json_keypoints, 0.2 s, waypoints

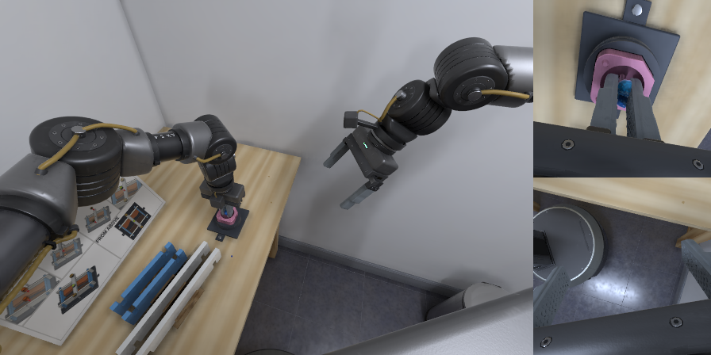R 436 -263 255, 6 50 -87, 99 -11 0, 110. L 559 -9 53, 1 0 -100, -54 -84 0, 10. Base. Head -14 49. Camera 126 -20 682, 64 -16 -75, -25 -97 0
{"right": {"points": [428.8, -322.5, 358.8, 370.9, -255.7, 254.8, 500.1, -269.8, 255.1]}, "left": {"points": [558.2, -8.4, 173.4, 551.0, -21.3, 53.3, 567.3, 4.0, 53.4]}, "base": [0.0, 0.0, 0.000], "head": [-0.251, 0.852]}

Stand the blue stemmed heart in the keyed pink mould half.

{"left": {"points": [557.3, -8.4, 172.2, 552.9, -17.1, 52.2, 563.8, -0.1, 52.2]}, "head": [-0.249, 0.851]}
